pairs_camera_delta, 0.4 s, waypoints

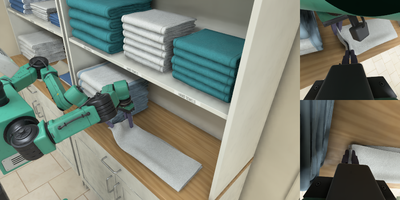R -106 133 1237, 14 84 53, 80 22 -56, 7. L -190 121 1131, 63 64 44, 44 18 -88, 5. Camera 810, 0 -84 -55

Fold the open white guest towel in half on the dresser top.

R: position x=-1 y=+0 z=+2 rotation rx=+0.7 ry=-0.5 rz=+0.7 grip=-1 | L: position x=+0 y=+0 z=+0 grip=+2
